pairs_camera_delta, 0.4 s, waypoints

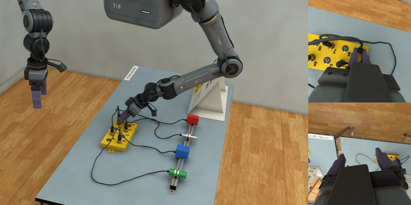R -415 -16 1500, -7 88 48, -6 -48 88, 94. L -152 74 1931, -67 58 46, 20 -46 87, 15. Base. Camera 1069, 8 -87 -48

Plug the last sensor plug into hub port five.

R: position x=+0 y=+0 z=+0 | L: position x=-1 y=+7 z=+3 rotation rx=-0.1 ry=+0.0 rz=-0.1 grip=-15 | base forward=+0 left=+0 turn_left=+0.0
